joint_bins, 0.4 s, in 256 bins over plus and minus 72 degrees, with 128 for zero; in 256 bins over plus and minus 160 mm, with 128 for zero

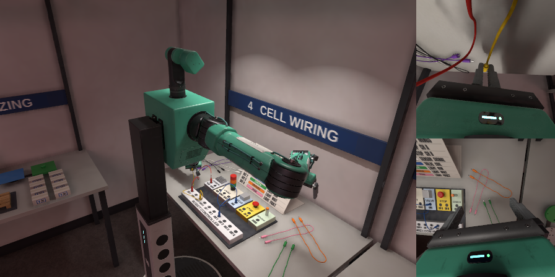R joints 72 95 -92 127 70 -54 25, 435 -455 337, 34 8 -94, 22 -98 0, 110. L joints 51 52 -120 110 18 -88 -18, 343 402 60, 24 59 -77, -93 37 -1, 11. Torso joints 880. Base. Camera -509 -1103 1089, 50 76 -42, 83 -55 -1

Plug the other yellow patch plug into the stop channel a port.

128 128 128 128 128 128 128 255 116 133 124 156 104 114 163 0 128 128 128 128
